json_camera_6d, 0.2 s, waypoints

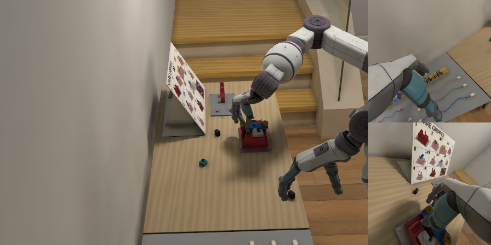R 246 -3 2108, 8 83 55, -50 -45 74, 41, tips 21 27 153, 34 89 154, 8 87 154. L 339 181 1347, 7 84 55, 100 -5 -5, 119, tips 21 14 152, 30 -130 154, 6 -130 154. Base. Camera 1257, -7 -84 -54
{"right": {"position": [0.246, -0.003, 2.108], "rotation": [-0.864, 0.331, -0.379, -0.497, -0.448, 0.743], "gripper": 0.041, "thumb": [0.021, 0.027, 0.153], "index": [0.034, 0.089, 0.154], "middle": [0.008, 0.087, 0.154]}, "left": {"position": [0.339, 0.181, 1.347], "rotation": [0.019, -0.548, 0.836, 0.998, -0.046, -0.053], "gripper": 0.119, "thumb": [0.021, 0.014, 0.152], "index": [0.030, -0.130, 0.154], "middle": [0.006, -0.130, 0.154]}, "base": [0.000, 0.000, 0.000]}

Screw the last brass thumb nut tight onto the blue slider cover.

{"right": {"position": [0.246, -0.003, 2.109], "rotation": [-0.608, 0.470, -0.640, -0.791, -0.288, 0.541], "gripper": 0.037, "thumb": [0.021, 0.029, 0.153], "index": [0.034, 0.087, 0.154], "middle": [0.009, 0.086, 0.154]}, "left": {"position": [0.339, 0.181, 1.347], "rotation": [0.019, -0.546, 0.837, 0.998, -0.046, -0.053], "gripper": 0.119, "thumb": [0.021, 0.014, 0.152], "index": [0.030, -0.130, 0.154], "middle": [0.006, -0.130, 0.154]}, "base": [0.000, 0.000, 0.000]}
